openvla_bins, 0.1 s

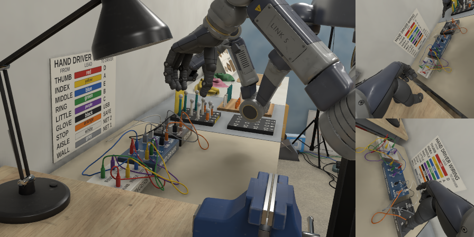R 57 -111 1348, -13 90 42, -92 5 -40, 72, tips 15 -13 123, 15 106 123, 7 43 74, -10 40 66, -21 39 59. L 32 -67 814, -11 96 26, 69 26 -67, 47, tips 15 -16 124, 21 -78 125, 4 -78 126, -12 -78 122, -27 -80 110. Base. Camera 500, 6 -96 -28

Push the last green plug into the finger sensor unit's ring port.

128 128 128 128 128 128 190 128 128 128 128 128 128 128 128 128 128 128 128 128 128 128 128 128 128 128 128 128 125 128 128 128 128 128 128 128 128 128 128 128 128 128 128 128 128 128 128
